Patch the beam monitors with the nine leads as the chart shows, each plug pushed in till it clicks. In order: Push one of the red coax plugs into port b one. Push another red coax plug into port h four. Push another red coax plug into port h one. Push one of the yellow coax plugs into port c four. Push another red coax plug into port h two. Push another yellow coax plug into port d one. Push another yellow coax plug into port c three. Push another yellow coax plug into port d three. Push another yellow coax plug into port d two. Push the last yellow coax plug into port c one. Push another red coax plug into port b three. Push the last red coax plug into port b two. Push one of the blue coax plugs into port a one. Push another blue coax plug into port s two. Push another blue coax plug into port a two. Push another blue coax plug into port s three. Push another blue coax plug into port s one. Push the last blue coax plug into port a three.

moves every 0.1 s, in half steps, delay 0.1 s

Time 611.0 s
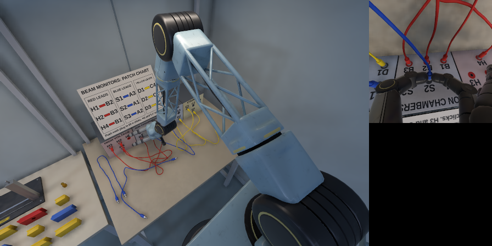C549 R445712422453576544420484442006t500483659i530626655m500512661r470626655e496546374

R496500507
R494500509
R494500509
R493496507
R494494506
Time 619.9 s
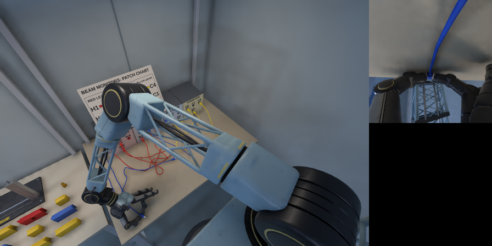C549 R446735306561577483544484588011t500481658i530625656m500516660r470625657e458584349

Rt500503500m500495500
Rt500504500m500495500
Rt500499500m500499499
Rt500504497i500496504m500490494r500498502
Rt500510493i500493506m500481487r500494505
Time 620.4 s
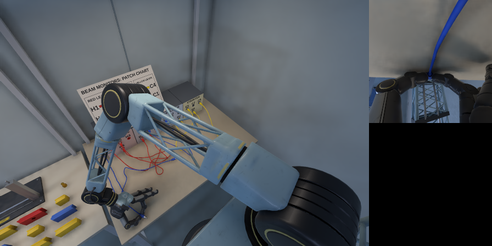C549 R446735306562577483544484588007t500482657i530624658m500512660r470624658e458584349

Rt500515491i500493506m500476483r500491508
Ri500492506r500492507
Rt500516491i500492506m500474483r500492506
Ri500492506r500492506
Ri500492505r500494504
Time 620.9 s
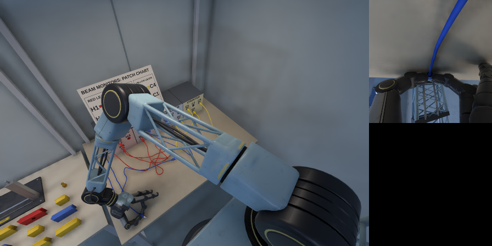C549 R446735306562577483544484588006t500483658i530613666m500512660r470610669e458584349

Ri500492505r500498501
Ri500507495r500506496
Ri500514489r500506496
Rr500506496
Ri500512489r500506496
